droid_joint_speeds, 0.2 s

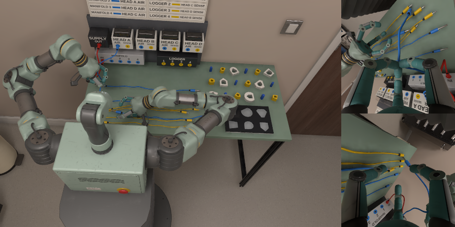R joints 71 45 -84 137 85 -52 19, 343 5 945, 4 77 -64, 3 64 77, 59, tips 0 -37 147, 33 19 146, -33 19 147. L joints 81 37 -53 119 -117 118 128, 413 90 1069, 0 -42 -91, 8 90 -42, 0, tips 0 10 133, 5 -3 133, -6 -3 131. Torso joints 347. Base. Camera -339 -192 2035, 53 -2 -85, 3 -100 5

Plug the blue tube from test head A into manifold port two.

[0.00, 0.00, 0.00, 0.00, 0.00, 0.00, 0.00, 0.58, 0.000, 0.000, 0.000, 0.000, 0.000, 0.000, 0.000, 0.000, 0.000, 0.00, 0.00, 0.00, 0.00, 0.00, 0.00, 0.00, 0.95, 0.000, 0.000, 0.000, 0.000, 0.000, 0.000, 0.000, 0.000, 0.000, 0.000, 0.000, 0.000, 0.00]
